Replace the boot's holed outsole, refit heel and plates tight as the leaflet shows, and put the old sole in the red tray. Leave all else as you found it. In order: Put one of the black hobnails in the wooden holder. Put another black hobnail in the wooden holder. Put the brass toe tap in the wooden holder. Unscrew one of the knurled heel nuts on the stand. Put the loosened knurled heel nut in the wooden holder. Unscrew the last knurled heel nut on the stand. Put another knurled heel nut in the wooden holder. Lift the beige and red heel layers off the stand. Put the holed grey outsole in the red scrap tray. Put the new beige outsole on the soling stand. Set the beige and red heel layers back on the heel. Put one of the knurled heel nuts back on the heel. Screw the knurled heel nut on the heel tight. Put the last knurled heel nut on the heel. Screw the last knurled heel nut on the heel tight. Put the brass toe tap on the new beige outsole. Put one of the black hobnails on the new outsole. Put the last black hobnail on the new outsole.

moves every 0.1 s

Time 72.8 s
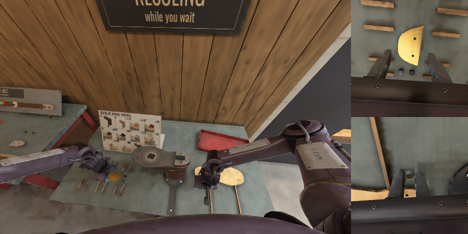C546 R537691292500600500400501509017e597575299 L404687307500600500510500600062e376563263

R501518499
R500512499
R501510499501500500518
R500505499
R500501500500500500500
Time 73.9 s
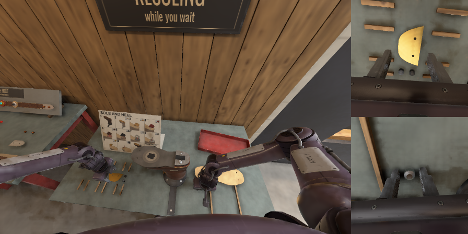C546 R537697292500600500400500509035e595579298 L404687307500600500510500600062e376563263

R501475500
R501462500500503500500
R500453499500506500500
R500449499500508500500e511476500
R501448500500508500500e509473501
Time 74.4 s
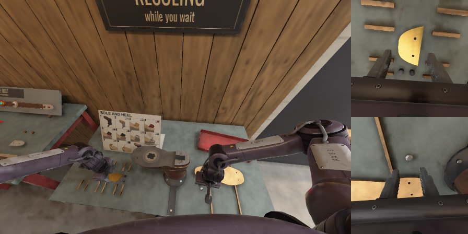C546 R537673292500600501402500519035e602569297 L404687307500600500510500600062e376563263

R499448500500508500500
R496448501500511500500
R493448502499524499500e497475508
R491449503499536499500e489462514
R488450505500541500500e484452513
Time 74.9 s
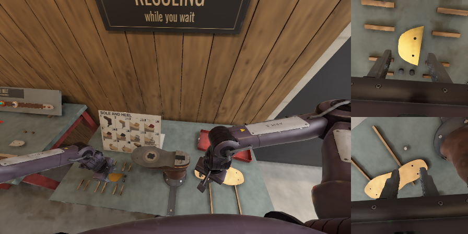C546 R534647293500600501415499552035e602553299 L404687307500600500510500600062e376563263

R485451506500542500500e482447510
R481457507499542500500e477456509
R477465510499543500500e474462508
R472478513499544500500e469474511
R467488515500543500500e463480513
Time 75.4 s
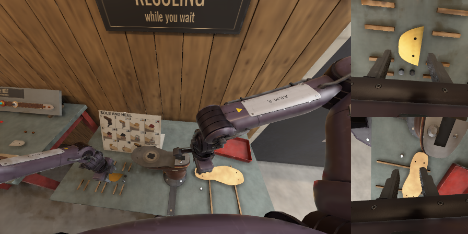C546 R520626300500600500489500599035e590530305 L404687307500600500510500600062e376563263

R464497516500541500500e461490515
R465502515500538500500e463501514
R472503511500529501500
R482502507500519501500
R493501503500510501500
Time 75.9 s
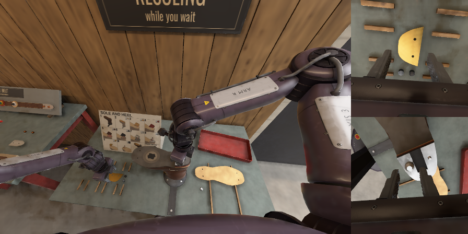C546 R505627307500600500542500591035e574529311 L404687307500600500510500600062e377563263

hold
hold
hold
R500508499
R500515499
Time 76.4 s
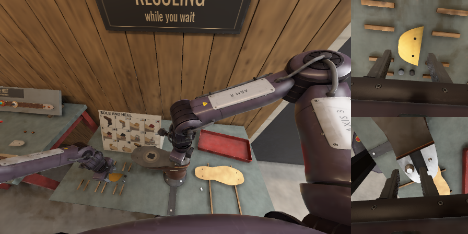C546 R505629307500600500543500590035e573531311 L404687307500600500510500600062e376563263

R501515499
R502510499
R502505499
hold
hold
R501499498500500500466
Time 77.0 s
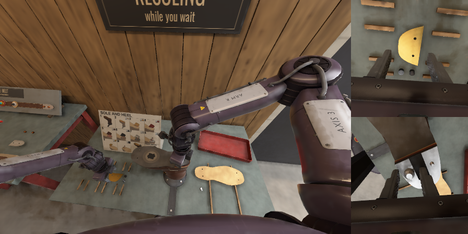C546 R505633307500600500543500590035e572534312 L404687307500600500510500600062e376563263

hold
hold
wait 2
R501500499
hold
hold
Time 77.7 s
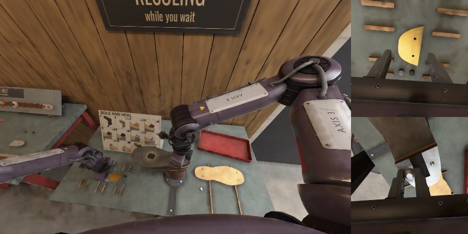C546 R505633307500600500543500590017e572534312 L404687307500600500510500600062e376563263

R501500499500488500500
R501500499500473500500e495493499
R501500499500460500500
R501500499500451500500
R501500499500447500500e493488498
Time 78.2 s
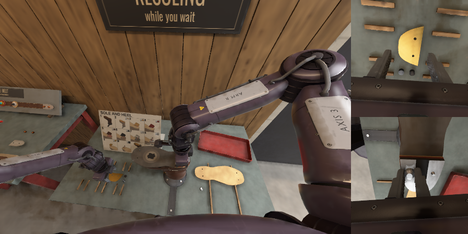C546 R505633307500600500488500599017e570530312 L404687307500600500510500600062e376563263

R501500499500446500500
R501500499500446500500
R501500499500446500500e493488497
R501500499500446500500
R501500499500447500500
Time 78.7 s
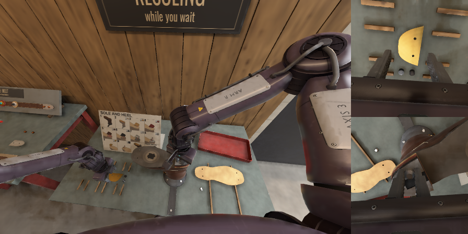C546 R505633307500600500408500539017e567523310 L404687307500600500510500600062e376563263

R501500499500447500500e491487496
R501500499500446500500
R501500499500446500500
R501500499500446500500
R501500499500446500500e489487494
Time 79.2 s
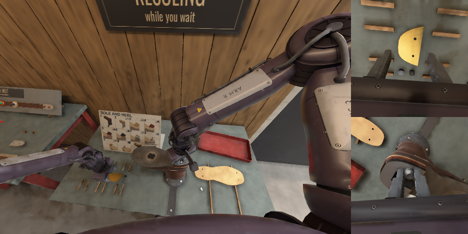C546 R505633307500600500419500441017e563517308 L404687307500600500510500600062e376563263

R501500499500446500500
R501500499500447500500
R501500499500446500500e487488494
R501500499500446500500
R501500499500447500500e495497498
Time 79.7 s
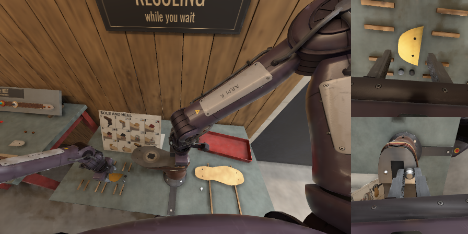C546 R505633307500600500510500400017e557509304 L404687307500600500510500600062e376563263

R501500499500446500500
R501500499500446500500e497500500
R501500499500446500500e499501501
R501500499500448500500
R501500499500457500500
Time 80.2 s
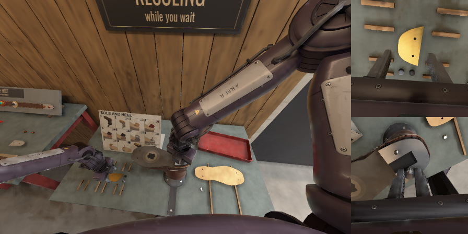C546 R505633307500600500590500457017e556507302 L404687307500600500510500600062e376563263

R501500499500468500500
R501500499500479500500
R501500499500488499515
R501500499500493499511
R501500499500497500500
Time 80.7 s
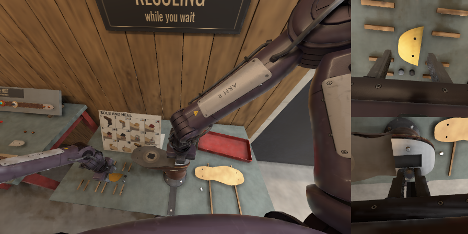C546 R505633307500600500600500494017e553505301 L404687307500600500510500600062e376563263

R501500499500510500500
R501500499500524500500
R501499500500539500500
R501499499501549500500
R502500499501553500500
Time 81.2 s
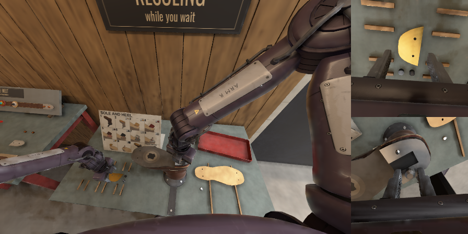C546 R505633307501600500582500443028e557509304 L404687307500600500510500600062e376563263

R501500499500554501500e509512507
R501499499500554501500
R501499498501554500500
R501500499501554500500
R501500499500553500500
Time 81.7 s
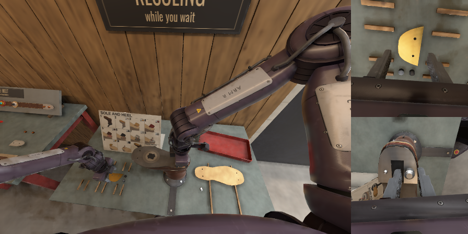C546 R505633307500600500492500400028e563516307 L404687307500600500510500600062e376563263

R501500499500553500500e506512505
R501500499500554500500
R501499499500554500500
R501499499501554500500e506512504
R501500499501554500500
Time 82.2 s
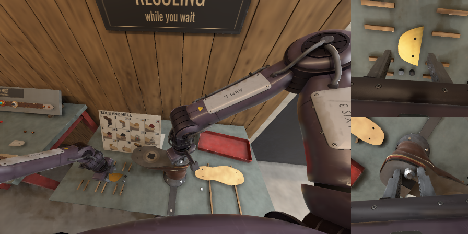C546 R505633307500600500410500456028e567523310 L404687307500600500510500600062e376563263

R501500499500553500500
R501499499500554500500e503510503
R501499498501554500500
R501500498501554500500
R501500499500553500500
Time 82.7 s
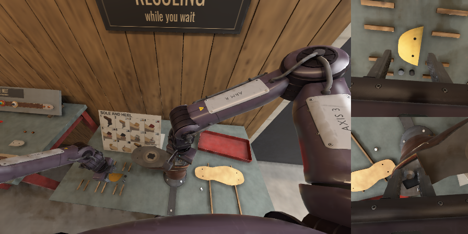C546 R505633307500600500412500547028e570530312 L404687307500600500510500600062e376563263

R501500499500553500500e504512503
R501500499500554500500
R501499499500554500500e504509502
R501499499501554500500e502505501
R501500499501554500500e499498500
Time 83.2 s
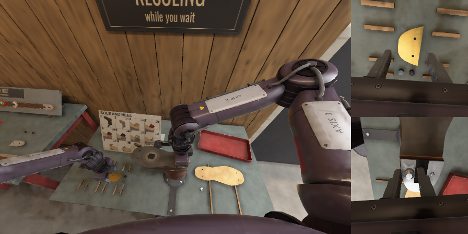C546 R505633307500600500506500600028e572535312 L404687307500600500510500600062e376563263

R501500498500552500500
R501499499500543501500e501504500
R501500499500532501473
R502499499500520500500
R501499499500510500500
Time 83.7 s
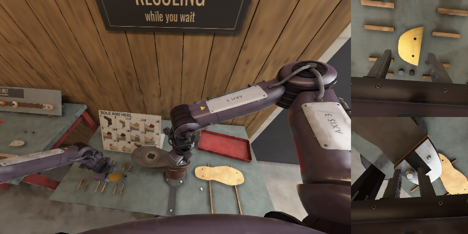C546 R505633307500600500570500571028e573536313 L404687307500600500510500600062e376563263

R501500499500504500500
R501500499
hold
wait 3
R501500499500489500500
R501500499500476500500
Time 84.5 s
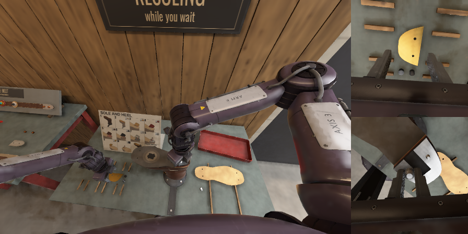C546 R505633307500600500571500571017e573537313 L404687307500600500510500600062e376563263

R501500499500463500500e496492499
R501500499500452500500
R501500499500447500500
R501500499500446500500e494487498
R501500499500446500500
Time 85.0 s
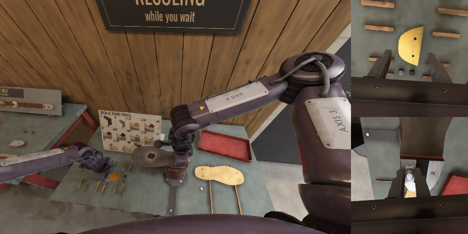C546 R505633307500600500485500599017e571531312 L404687307500600500510500600062e376563263

R501500499500447500500
R501500499500447500500
R501500499500446500500e493487497
R501500499500446500500
R501500499500446500500
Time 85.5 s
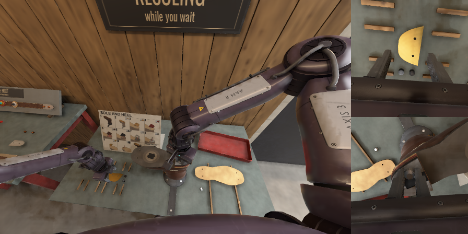C546 R505633307500600500407500537017e568524310 L404687307500600500510500600062e376563263

R501500499500446500500e492489497
R501500499500446499500
R501500499500447499500
R501500499500447500500e490487495
R501500499500446500500
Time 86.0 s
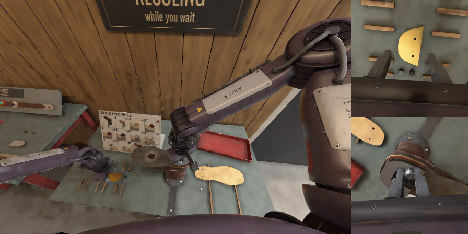C546 R505633307500600500420500439017e564517308 L404687307500600500510500600062e376563263

R501500499500446500500
R501500499500446500500
R501500499500446500500e488487493
R501500499500446500500
R501500499500446500500
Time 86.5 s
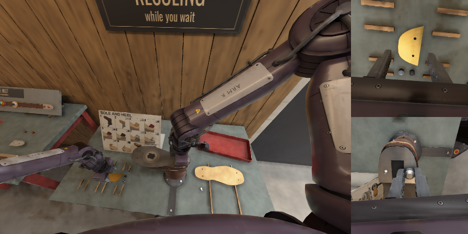C546 R505633307500600500512500401017e558510304 L404687307500600500510500600062e376563263

R501500499500446500500e493495497
R501500499500447500500e495498499
R501500499500446500500e498501501
R501500499500448499500e499502501
R501500499500459499500
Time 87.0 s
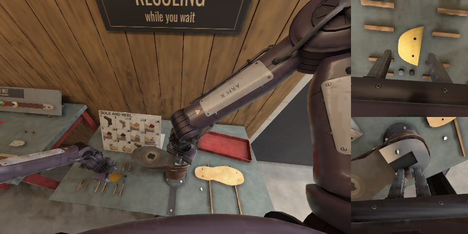C546 R505633307500600501591500459017e557508303 L404687307500600500510500600062e376563263

R501500499500470500500
R501500499500480500500
R501500499500488500515
R501500499500493500510
hold
